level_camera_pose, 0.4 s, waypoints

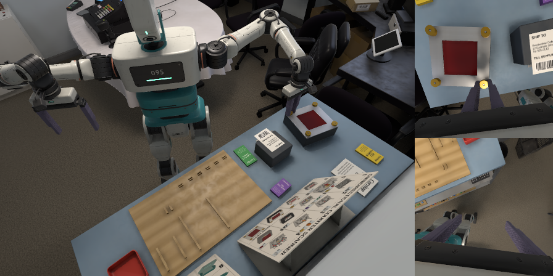R -522 624 574, 0 100 0, -100 0 -8, 128. L 334 838 810, 0 100 0, -85 0 -52, 22. Base. Camera 930, -6 78 62, 100 7 0
R369656394500600500400500492128 L584709452500600500415500448022 B500500500

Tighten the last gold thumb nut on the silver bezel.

L584709452500600500426500433037
